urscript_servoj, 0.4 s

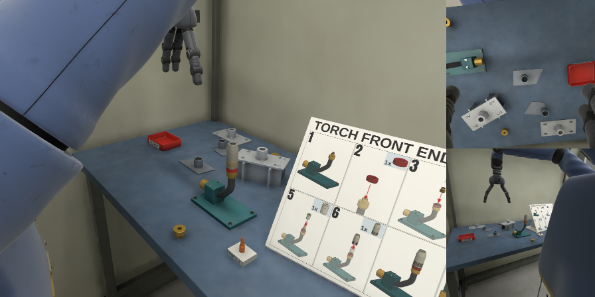R joints 131 -11 -93 83 -84 41 95, 570 342 318, 0 0 -100, 0 100 0, 152, tips 0 -92 177, 15 90 178, -15 90 178. Torso joints 555. Camera 212 -502 495, 46 79 -41, 87 -49 2
servoj([2.2854, -0.1931, -1.6225, 1.4460, -1.4605, 0.7162, 1.6614])
rq_move(0)
set_thumb([0.000, -0.092, 0.177])
set_index([0.015, 0.090, 0.178])
set_middle([-0.015, 0.090, 0.178])
set_torso([0.555])

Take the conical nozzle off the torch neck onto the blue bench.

servoj([2.3070, -0.1636, -1.6498, 1.4918, -1.4154, 0.7372, 1.6853])
rq_move(24)
set_thumb([0.000, -0.080, 0.177])
set_index([0.015, 0.078, 0.178])
set_middle([-0.015, 0.078, 0.178])
